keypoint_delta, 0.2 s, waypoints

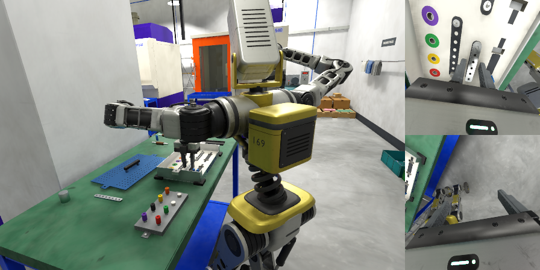R 353 156 1071, 0 100 0, 87 0 50, 110. L -88 439 880, 0 100 0, 94 0 -33, 30. Base. Camera 478, -2 32 95, 100 5 0

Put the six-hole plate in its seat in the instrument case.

R500500500 L500500500494500502505500498 B500500500
